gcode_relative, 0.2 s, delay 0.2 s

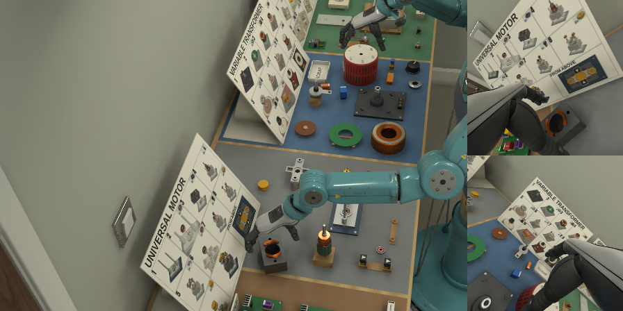R 419 -209 1048, 0 0 -100, 100 0 0, 96, tips 15 -12 123, 21 106 124, 4 106 125. L 549 469 933, -1 0 -100, -91 -41 1, 96, tips 15 12 123, 24 -103 125, 6 -106 125. Base. Camera 262 1402 2280, 25 -65 -72, -96 -26 -10

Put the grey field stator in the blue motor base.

T2 G91 G1 X2.4 Y0.4 Z-14.0 A-0.1 B-0.7 C0.0 S84.3
T2 M100 (thumb) 0.0 -7.0 0.0
T2 M100 (index) 0.0 4.0 -0.3
T2 M100 (middle) 0.0 10.1 0.0
